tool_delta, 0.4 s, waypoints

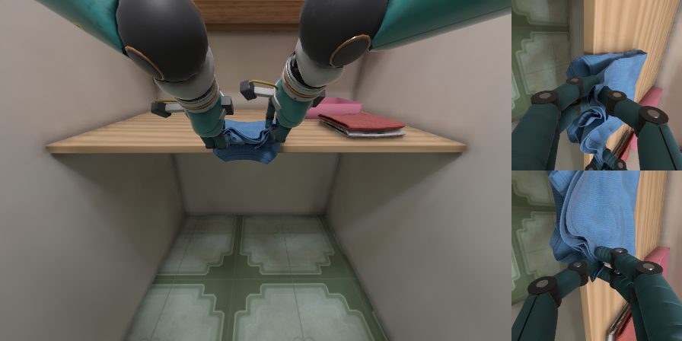R 41 97 388, -15 61 78, 0 -79 62, 0, tips 0 -7 146, 12 5 147, -12 4 147. L -77 112 382, 2 62 79, 0 -79 62, 0, tips 0 7 145, 12 -5 147, -12 -7 146. Base. Head 2 28. Camera 953, 0 47 88, 100 0 0

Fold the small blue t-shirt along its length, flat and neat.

R501519494501500500500t500519490i500484492m500486493 L502528491501500500501t500485492i500514493m500511495 B501500500 E500500
